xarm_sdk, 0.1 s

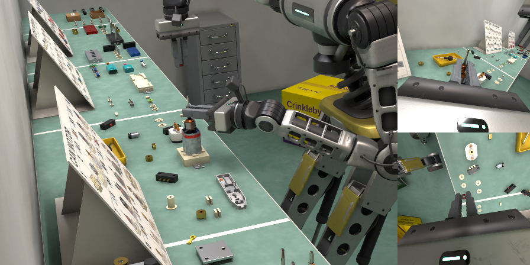R 367 -234 191, 0 0 -100, 100 -1 0, 11. L 410 -11 128, 73 -68 -3, -68 -73 0, 11. Base. Camera 761 1381 642, -24 -90 -37, -96 28 -8
right.set_servo_cartesian([366.7, -233.7, 191.1, -179.8, 0.1, 89.4])
right.set_gripper_position(87)
left.set_servo_cartesian([410.2, -10.8, 128.0, 174.6, -88.1, -37.5])
left.set_gripper_position(88)
base.move(0.0, 0.0, 0.0)

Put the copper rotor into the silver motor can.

right.set_servo_cartesian([366.6, -233.7, 191.1, -179.8, 0.1, 89.4])
right.set_gripper_position(4)
left.set_servo_cartesian([409.5, -10.0, 127.6, 174.2, -88.2, -37.0])
left.set_gripper_position(0)
